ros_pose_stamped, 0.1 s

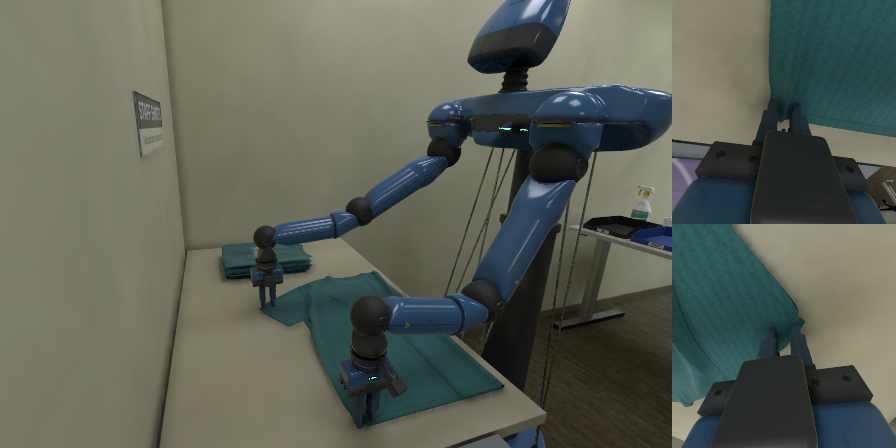R 699 -215 14, 0 0 -100, 100 1 0, 20. L 585 300 15, 0 0 -100, -100 0 0, 20. Base. Camera 843 812 571, -33 -91 -27, -94 33 3
right_pose: {position: {x: 0.6987, y: -0.2149, z: 0.0144}, orientation: {x: -0.704, y: -0.710, z: 0.000, w: 0.001}}
right_gripper: {position: 0.0203}
left_pose: {position: {x: 0.5847, y: 0.3003, z: 0.0146}, orientation: {x: -0.708, y: 0.706, z: 0.000, w: 0.002}}
left_gripper: {position: 0.0200}
base: {forward: 0.0000, left: 0.0000, turn_left: 0.000}

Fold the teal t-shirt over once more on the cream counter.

right_pose: {position: {x: 0.6949, y: -0.2147, z: 0.0095}, orientation: {x: -0.704, y: -0.710, z: 0.000, w: 0.001}}
right_gripper: {position: 0.0182}
left_pose: {position: {x: 0.5820, y: 0.3005, z: 0.0118}, orientation: {x: -0.708, y: 0.706, z: 0.001, w: 0.001}}
left_gripper: {position: 0.0179}
